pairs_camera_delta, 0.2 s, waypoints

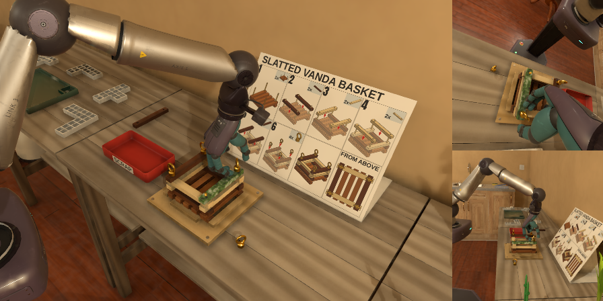R 24 30 873, 39 55 74, -80 60 -2, 36, tips 15 21 124, 24 72 125, 7 73 125, -10 40 65, -21 39 60. Base. Camera 672, -1 -79 -61

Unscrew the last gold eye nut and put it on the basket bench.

position x=+0 y=+0 z=+0 rotation rx=+0.0 ry=+0.0 rz=-0.1 grip=-6 thumb thumb_x=+0 thumb_y=+5 thumb_z=+0 index index_x=+0 index_y=-4 index_z=+0 middle middle_x=+0 middle_y=-4 middle_z=+0 ring ring_x=+0 ring_y=+0 ring_z=+0 little little_x=+0 little_y=+0 little_z=+0 | base forward=+0 left=+0 turn_left=+0.0
